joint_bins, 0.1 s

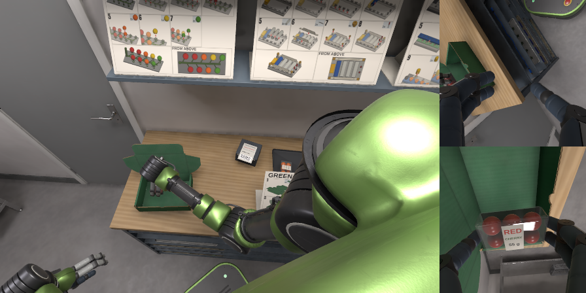R joints -20 11 91 -24 -71 -119, 579 -54 1022, 8 23 -97, -83 56 6, 84, tips 0 -50 146, 12 50 147, -12 51 147. L joints 19 -10 116 -4 -100 -103, 404 256 1035, 14 -56 -82, -5 82 -57, 50, tips 0 34 145, 12 -33 146, -12 -33 146. Torso joints 835. Base. Head -36 53. Camera 93 -43 1832, 49 -35 -80, -59 -81 0

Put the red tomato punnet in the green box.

126 135 108 124 139 136 139 128 128 128 128 128 128 128 128 128 128 128 128 128 128 128 102 128 128 128 128 128 128 128 128 128 128 128 128 128 128 128
